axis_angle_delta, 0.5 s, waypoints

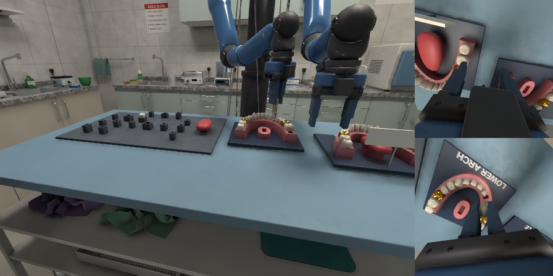R 453 72 1019, 0 0 -100, -68 73 -1, 17. L 608 192 996, 0 0 -100, 1 -100 0, 66. Base. Camera 1148 -5 1151, -90 -21 -38, -23 97 0

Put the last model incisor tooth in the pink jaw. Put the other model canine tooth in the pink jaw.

right position: -0.2 0.4 -2.8; rotation: 0.10 0.22 0.97 0.7; gripper: 0.0
left position: 0.0 0.1 -0.1
base: 0.0 0.1 0.0
